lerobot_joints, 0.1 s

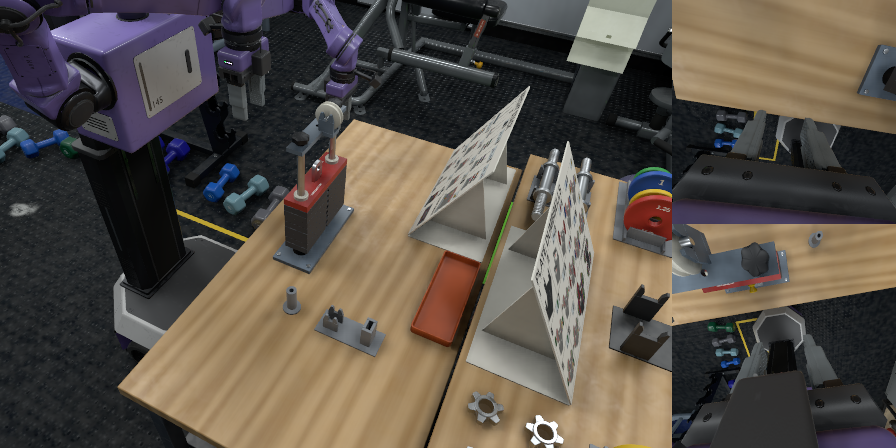R joints 160 24 47 103 -2 -98 77, 416 -105 1123, 1 0 -100, 2 -100 0, 50. L joints 93 70 85 119 -55 -107 -97, 439 278 892, 0 0 -100, 0 -100 0, 47. Torso joints 689. Base. Camera 923 -804 1631, -29 66 -69, 90 44 5
{"right_j1.pos": 160.1, "right_j2.pos": 24.3, "right_j3.pos": 47.0, "right_j4.pos": 103.0, "right_j5.pos": -1.6, "right_j6.pos": -97.6, "right_j7.pos": 77.2, "right_grip.pos": 53, "left_j1.pos": 93.4, "left_j2.pos": 70.3, "left_j3.pos": 85.5, "left_j4.pos": 118.8, "left_j5.pos": -55.4, "left_j6.pos": -107.1, "left_j7.pos": -97.4, "left_grip.pos": 50, "t1.pos": 689.5, "forward.pos": 0.0, "left.pos": 0.0, "turn_left.pos": 0.0}

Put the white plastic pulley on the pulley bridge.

{"right_j1.pos": 156.4, "right_j2.pos": 32.4, "right_j3.pos": 49.9, "right_j4.pos": 112.6, "right_j5.pos": -10.9, "right_j6.pos": -94.3, "right_j7.pos": 80.6, "right_grip.pos": 53, "left_j1.pos": 93.4, "left_j2.pos": 70.3, "left_j3.pos": 85.5, "left_j4.pos": 118.8, "left_j5.pos": -55.4, "left_j6.pos": -107.2, "left_j7.pos": -97.4, "left_grip.pos": 50, "t1.pos": 689.3, "forward.pos": 0.0, "left.pos": 0.0, "turn_left.pos": 0.0}
